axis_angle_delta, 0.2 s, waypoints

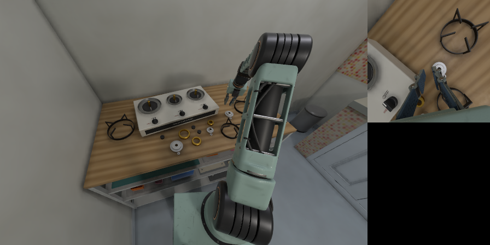R 651 -200 966, 29 -3 -96, -30 -95 -6, 23. Camera -3 132 1513, 66 -2 -75, -3 -100 0

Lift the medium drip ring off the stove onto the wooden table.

position: 2.0 3.9 2.0; rotation: 0.79 0.15 -0.60 8.3; gripper: 1.5
